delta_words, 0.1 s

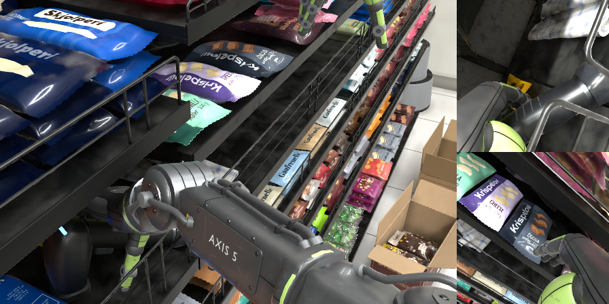R 168 269 723, 0 100 0, -88 0 47, 96, tips 15 -12 123, 21 106 124, 4 106 125, -13 107 122, -28 104 102. L -158 499 507, -35 94 -3, 50 16 -85, 88, tips 15 5 125, 21 -98 126, 4 -98 125, -12 -99 122, -28 -99 105. Camera 1581, 0 55 83, 100 0 0

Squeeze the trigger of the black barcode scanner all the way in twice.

R right 0 tipaway 0 L right 1 up 1 open 1t500500500i500500500m500500499r500500500l500500500
